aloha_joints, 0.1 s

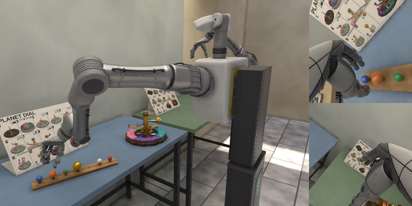R joints -9 90 58 122 98 -99 31, 408 -524 522, 0 0 -100, 100 0 0, 104, tips 9 -10 133, 25 112 135, 7 113 135, -11 113 131. L joints 75 86 -123 102 17 -39 91, 591 591 96, -4 37 -93, -99 -16 -2, 47, tips 13 -19 134, 26 -83 135, 7 -83 135, -11 -43 71. Torso joints 790. Base. Camera -329 1010 611, 58 -77 -26, -80 -60 -1
[1.308, 1.495, -2.143, 1.787, 0.300, -0.686, 1.589, 0.46, 0.013, -0.019, 0.134, 0.026, -0.083, 0.135, 0.007, -0.083, 0.135, -0.011, -0.043, 0.071, -0.158, 1.568, 1.009, 2.126, 1.709, -1.735, 0.533, 1.00, 0.009, -0.010, 0.133, 0.025, 0.112, 0.135, 0.007, 0.113, 0.135, -0.011, 0.113, 0.131, 0.790, 0.000, 0.000, 0.000]

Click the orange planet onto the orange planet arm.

[1.284, 1.477, -2.136, 1.776, 0.283, -0.702, 1.613, 0.46, 0.014, -0.019, 0.134, 0.026, -0.083, 0.135, 0.007, -0.083, 0.135, -0.011, -0.043, 0.071, -0.158, 1.569, 1.008, 2.125, 1.709, -1.734, 0.533, 1.00, 0.009, -0.010, 0.133, 0.025, 0.112, 0.135, 0.007, 0.113, 0.135, -0.011, 0.113, 0.131, 0.790, 0.000, 0.000, 0.000]
